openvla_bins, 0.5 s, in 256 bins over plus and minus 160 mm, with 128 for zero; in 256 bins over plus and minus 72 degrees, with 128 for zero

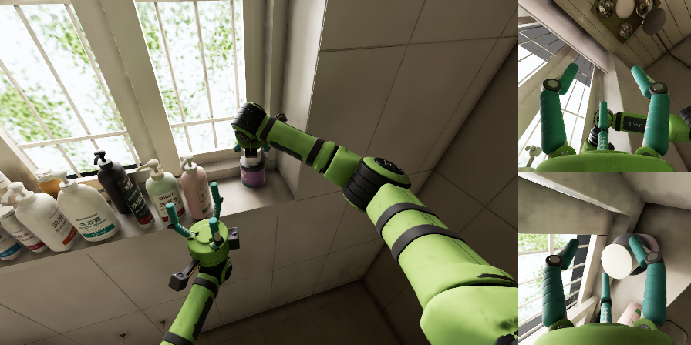R -22 -94 718, 0 8 100, 87 49 -3, 80. L -104 55 390, 0 -76 -65, 61 51 -60, 84. Camera 551, 0 -76 -65

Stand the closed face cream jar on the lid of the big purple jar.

128 128 103 128 128 128 200 128 128 128 128 128 128 211
